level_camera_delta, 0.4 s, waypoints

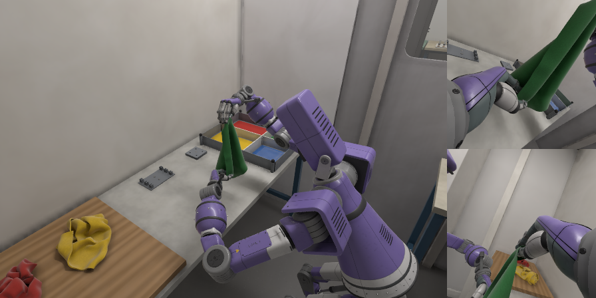R -1 533 1101, -28 67 -69, -50 -72 -49, 0, tips 14 41 125, 21 52 126, 3 51 126, -13 47 121. L 12 782 1040, 73 36 58, 63 0 -78, 2, tips 15 -40 123, 21 -56 125, 4 -58 125, -13 -55 122. Base. Camera 1760, -1 52 85, 100 2 0

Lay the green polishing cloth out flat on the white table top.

R500500500t503521492i499488495m501492496r500500500 L499500499500500500498t502486495i500508497m500505498r500503500 B500500500
